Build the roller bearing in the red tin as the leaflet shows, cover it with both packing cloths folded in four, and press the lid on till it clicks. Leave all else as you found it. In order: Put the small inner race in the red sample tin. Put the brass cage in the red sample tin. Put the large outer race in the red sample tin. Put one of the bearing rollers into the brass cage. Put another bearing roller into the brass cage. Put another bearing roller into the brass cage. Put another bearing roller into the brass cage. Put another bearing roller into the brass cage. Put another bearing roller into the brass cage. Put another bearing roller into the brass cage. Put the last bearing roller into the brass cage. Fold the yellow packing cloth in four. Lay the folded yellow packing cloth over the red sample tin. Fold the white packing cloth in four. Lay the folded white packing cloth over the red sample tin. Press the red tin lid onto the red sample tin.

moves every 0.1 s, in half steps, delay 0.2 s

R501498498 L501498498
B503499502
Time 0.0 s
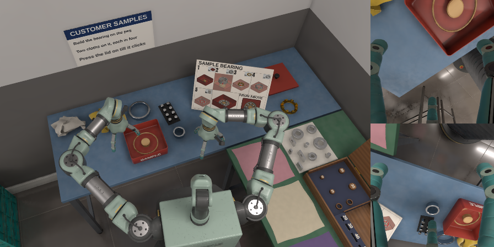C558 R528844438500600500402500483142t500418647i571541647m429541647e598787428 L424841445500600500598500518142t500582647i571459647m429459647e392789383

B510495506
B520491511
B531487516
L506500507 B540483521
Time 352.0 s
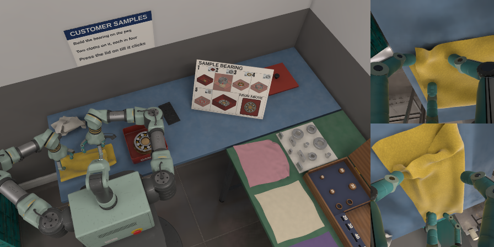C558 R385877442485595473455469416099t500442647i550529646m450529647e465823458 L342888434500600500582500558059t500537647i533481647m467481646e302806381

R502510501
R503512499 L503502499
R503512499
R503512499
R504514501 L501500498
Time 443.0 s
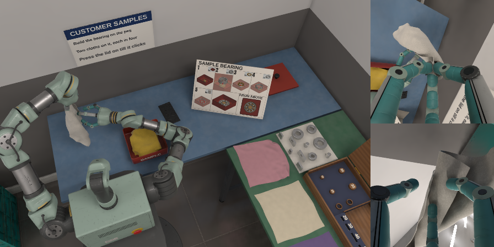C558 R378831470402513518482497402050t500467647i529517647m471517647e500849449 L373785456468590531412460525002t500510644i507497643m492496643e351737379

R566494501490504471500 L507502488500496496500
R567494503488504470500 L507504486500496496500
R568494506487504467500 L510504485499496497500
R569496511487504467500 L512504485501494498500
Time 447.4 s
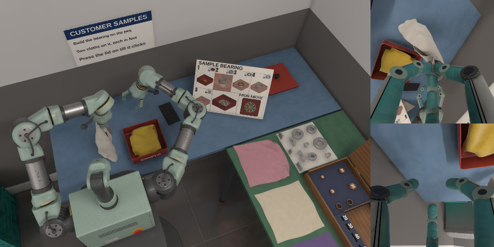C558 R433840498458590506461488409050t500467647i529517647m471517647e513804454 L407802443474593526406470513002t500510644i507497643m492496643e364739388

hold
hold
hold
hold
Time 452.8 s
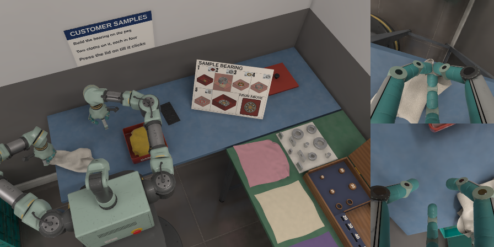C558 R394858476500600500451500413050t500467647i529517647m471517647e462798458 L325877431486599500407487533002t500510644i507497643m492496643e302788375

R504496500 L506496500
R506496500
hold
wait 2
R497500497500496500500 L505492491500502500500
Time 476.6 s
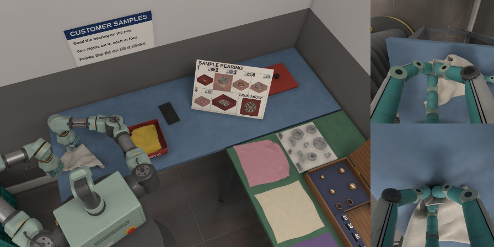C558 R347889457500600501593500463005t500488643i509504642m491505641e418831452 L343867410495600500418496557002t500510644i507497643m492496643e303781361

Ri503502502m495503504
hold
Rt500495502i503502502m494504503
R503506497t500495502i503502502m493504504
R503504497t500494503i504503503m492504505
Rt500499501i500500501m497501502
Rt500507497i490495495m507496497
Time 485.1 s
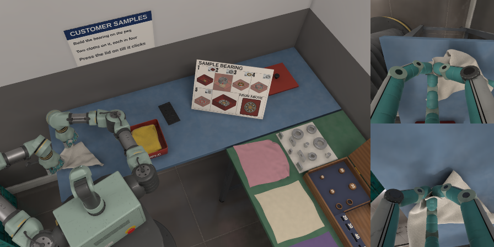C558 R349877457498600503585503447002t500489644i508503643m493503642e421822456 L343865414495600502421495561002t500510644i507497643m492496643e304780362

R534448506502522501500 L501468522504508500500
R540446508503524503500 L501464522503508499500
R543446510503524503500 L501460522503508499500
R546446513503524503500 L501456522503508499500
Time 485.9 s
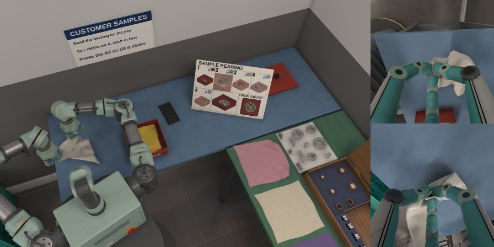C558 R361860461497600506568507427002t500489644i508503643m493503642e434808462 L343854422497600506426493567002t500510644i507497643m492496643e307775362

R540442506503528503500 L503452527504508501500
R539440504504528506500 L502452529506510502500
R537440503504530506500 L503452527506510502500
R536440501504530506500 L502452529505510504500
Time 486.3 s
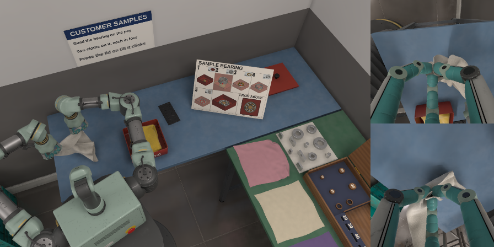C558 R368851463497600509556509418002t500489644i508503643m493503642e441799464 L343846427497600508430492571002t500510644i507497643m492496643e310771363

R532440499502530505500 L502452529505510504500
R531442497502530505500 L502452530505512504500
R531442497502528505500 L502450530505512504500
R529444496504528506500 L502448529505510504500
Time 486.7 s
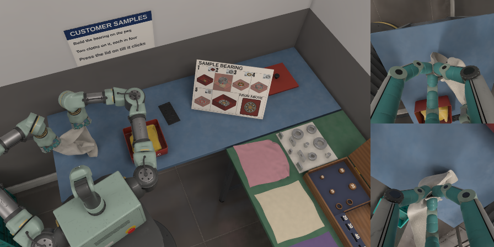C558 R374841464495599512540513409002t500489644i508503643m493504642e447791464 L343839432496599511434489574002t500510644i507497643m492496643e313768365

R529444498504526506500 L500450528505510504500
R527448495503526503500 L501452526505510504500
R525448495503524503500 L501454526506510502500
R524452494503522503500 L501456526506508502500
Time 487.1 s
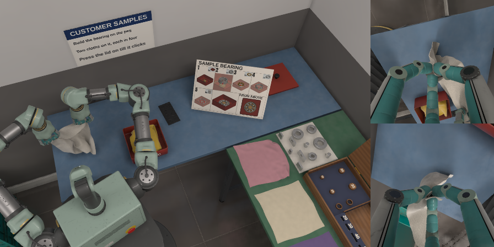C558 R379833464493599515525516404002t500489644i508503643m493504642e452783463 L343831438494599514439485578002t500510644i507497643m492496643e317764366

R519454494502520505500 L500458523506508502500
R517458494502520505500 L501460522503506503500
R517462494503518503500 L501464520503506503500
R517466494503516503500 L502466518503506503500
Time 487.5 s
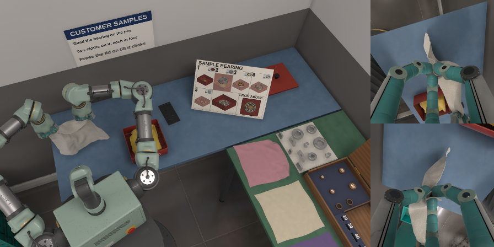C558 R383825463493598517512518402002t500489644i508503643m493504642e456777461 L343824443494598517444482581002t500510644i507497643m492496643e320761367

R515468493501514503500 L501470515504506501500
R511474493501512503500 L500474511
R507482494 L500482506
hold
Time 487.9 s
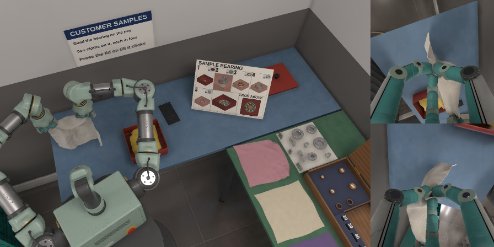C558 R385820463493598519503519402002t500489644i508503643m493504642e458773460 L343819446493598519446481582002t500510644i507497643m492496643e323760369

hold
R501496498
hold
hold
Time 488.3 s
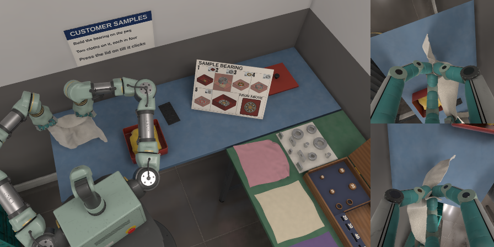C558 R386818462493598519500519402002t500489644i508503643m493504642e459772459 L343817447493598519447480582002t500510644i507497643m492496643e324759369

hold
hold
R498496495 L498498493
L496498492
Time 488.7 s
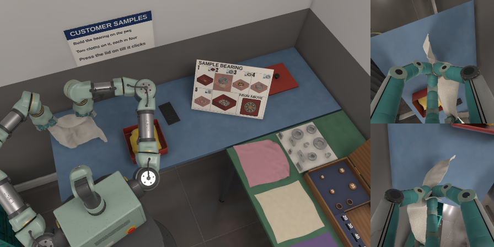C558 R386818463493598519500519402002t500489644i508503643m493504642e459772459 L343817447493598519447480582002t500510644i507497643m492496643e324759369

hold
hold
R499498497
hold
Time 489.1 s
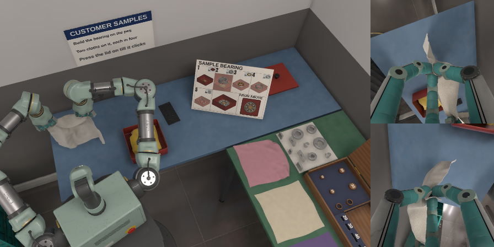C558 R386818462493598519500519402002t500489644i508503643m493504642e459771459 L343817447493598519447480582002t500510644i507497643m492496643e323759368

hold
hold
hold
hold
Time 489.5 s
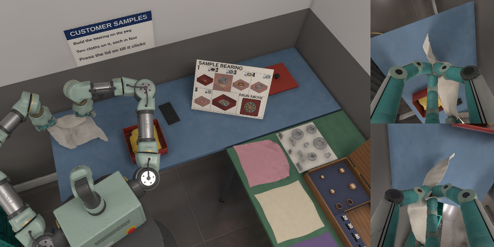C558 R386818463493598519500519402002t500489644i508503643m493504642e459772459 L343817447493598519447480582002t500510644i507497643m492496643e323759368

hold
hold
hold
hold
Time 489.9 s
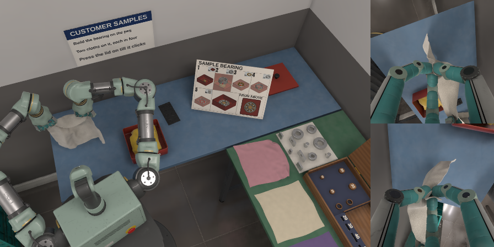C558 R386818462493598519500519402002t500489644i508503643m493504642e459772459 L343817447493598519447480582002t500510644i507497643m492496643e323759368

hold
hold
hold
hold
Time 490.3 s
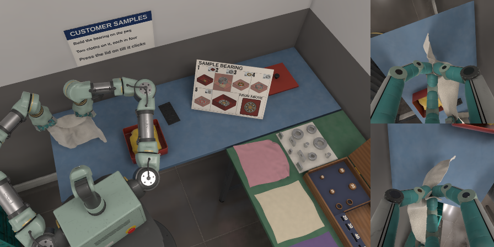C558 R386818463493598519500519402002t500489644i508503643m493504642e459772459 L343817447493598519447480582002t500510644i507497643m492496643e323759368

hold
hold
hold
hold
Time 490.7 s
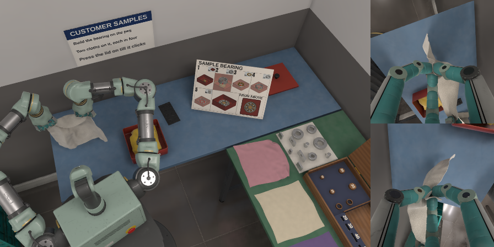C558 R386818463493598519500519402002t500489644i508503643m493504642e459772459 L343817447493598519447480582002t500510644i507497643m492496643e323759368

hold
hold
hold
R501496496
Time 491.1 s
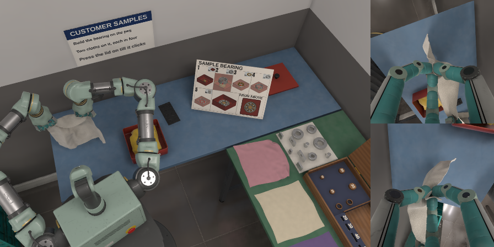C558 R386818463493598519500519402002t500489644i508503643m493504642e459772459 L343817447493598519447480582002t500510644i507497643m492496643e323759368

R507496498
R511498500
R514498503
R514498503
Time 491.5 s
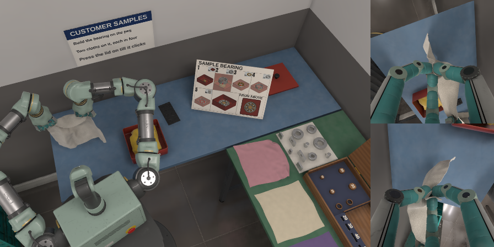C558 R386818462493598519500519402002t500489644i508503643m493504642e459772459 L343817447493598519447480582002t500510644i507497643m492496643e323759368

R514498503
R515496501
R515496501
R515496501
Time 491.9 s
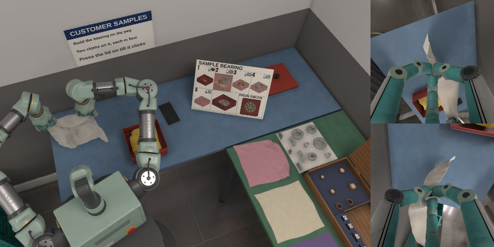C558 R388818464493598519500519402002t500489644i508503643m493504642e462772459 L343817447493598519447480582002t500510644i507497643m492496643e323759368

R516496502
R516496504
R514496503
R512498502
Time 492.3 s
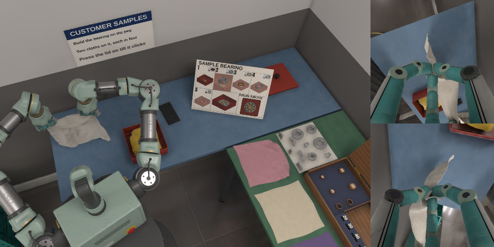C558 R391818464493598519500519402002t500489644i508503643m493504642e465772459 L343817447493598519447480582002t500510644i507497643m492496643e323759368

R513498500
R515498501
R515498501
R514498503
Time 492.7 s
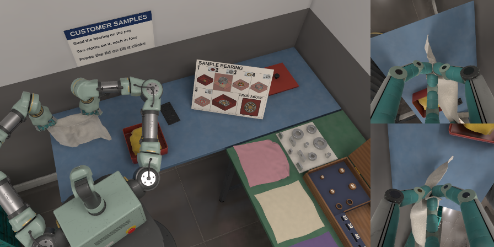C558 R393818465493598519500519402002t500489644i508503643m493504642e467773460 L343817447493598519447480582002t500510644i507497643m492496643e323759368

R514498503
R512496502
hold
hold
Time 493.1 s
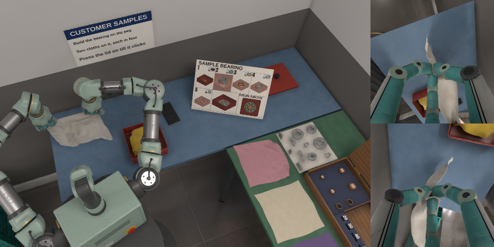C558 R395818466493598519500519402002t500489644i508503643m493504642e469773460 L343817447493598519447480582002t500510644i507497643m492496643e323759368

hold
hold
hold
hold
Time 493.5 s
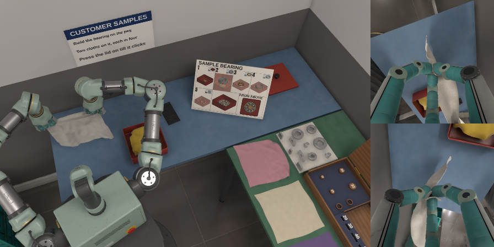C558 R396818467493598519500519402002t500489644i508503643m493504642e470774460 L343817447493598519447480582002t500510644i507497643m492496643e323759368

hold
hold
hold
R502500490 L502500490
